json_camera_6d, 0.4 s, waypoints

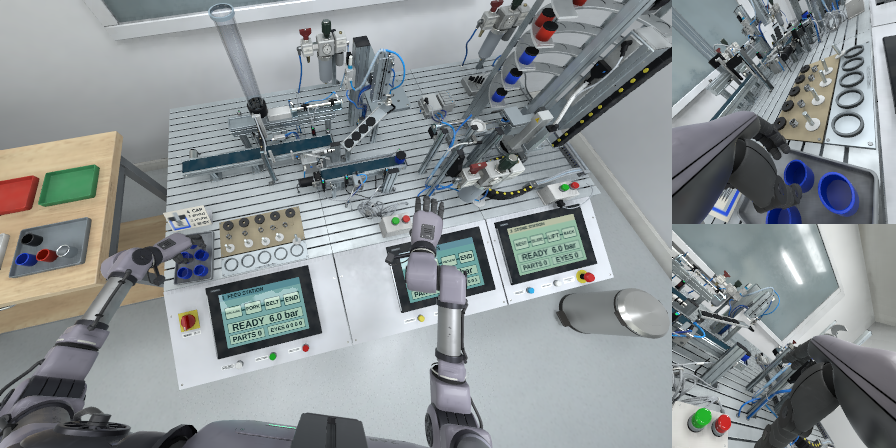R 255 -18 731, 27 -21 94, 11 -96 -24, 96, tips 15 -12 123, 26 105 124, 5 106 125, -16 106 122, -40 102 103. L -505 104 847, 2 34 94, -53 80 -28, 43, tips 15 -19 124, 23 -76 125, 5 -77 125, -11 -40 66, -27 -37 59. Base. Camera 886, 0 -36 -93
{"right": {"position": [0.255, -0.018, 0.731], "rotation": [-0.957, -0.166, 0.239, 0.107, -0.965, -0.241], "gripper": 0.096, "thumb": [0.015, -0.012, 0.123], "index": [0.026, 0.105, 0.124], "middle": [0.005, 0.106, 0.125], "ring": [-0.016, 0.106, 0.122], "little": [-0.040, 0.102, 0.103]}, "left": {"position": [-0.505, 0.104, 0.847], "rotation": [0.848, 0.494, -0.194, -0.530, 0.799, -0.283], "gripper": 0.043, "thumb": [0.015, -0.019, 0.124], "index": [0.023, -0.076, 0.125], "middle": [0.005, -0.077, 0.125], "ring": [-0.011, -0.040, 0.066], "little": [-0.027, -0.037, 0.059]}, "base": [0.000, 0.000, 0.000]}

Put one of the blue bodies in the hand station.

{"right": {"position": [0.255, -0.017, 0.731], "rotation": [-0.957, -0.163, 0.240, 0.106, -0.966, -0.235], "gripper": 0.096, "thumb": [0.015, -0.012, 0.123], "index": [0.026, 0.105, 0.124], "middle": [0.005, 0.106, 0.125], "ring": [-0.016, 0.106, 0.122], "little": [-0.040, 0.102, 0.103]}, "left": {"position": [-0.506, 0.107, 0.847], "rotation": [0.848, 0.495, -0.191, -0.530, 0.799, -0.284], "gripper": 0.048, "thumb": [0.015, -0.015, 0.124], "index": [0.023, -0.079, 0.125], "middle": [0.005, -0.079, 0.125], "ring": [-0.011, -0.040, 0.066], "little": [-0.027, -0.038, 0.061]}, "base": [0.000, 0.000, 0.000]}
